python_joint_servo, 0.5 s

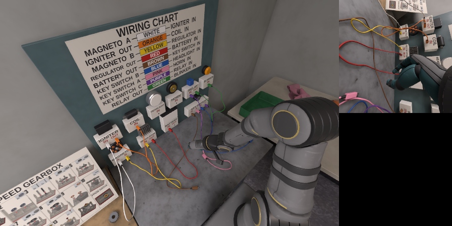R joints 48 16 24 142 -60 -27 -16, 427 -80 126, 36 -31 -88, 71 70 4, 12, tips 12 22 104, 13 57 105, 5 36 62. Torso joints 596. Base. Camera 124 252 800, 60 -40 -69, -62 -78 -8
arm.servo_j([0.838, 0.273, 0.416, 2.470, -1.042, -0.464, -0.280])
arm.gripper.move(0.012)
arm.move_thumb(0.012, 0.022, 0.104)
arm.move_index(0.013, 0.057, 0.105)
arm.move_middle(0.005, 0.036, 0.062)
torso.move(0.596)
base.move(0.000, 0.000, 0.000)

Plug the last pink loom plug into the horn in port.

arm.servo_j([1.056, 0.464, 0.207, 2.410, -1.688, -0.887, -0.676])
arm.move_index(0.013, 0.056, 0.105)
arm.move_middle(0.005, 0.037, 0.062)
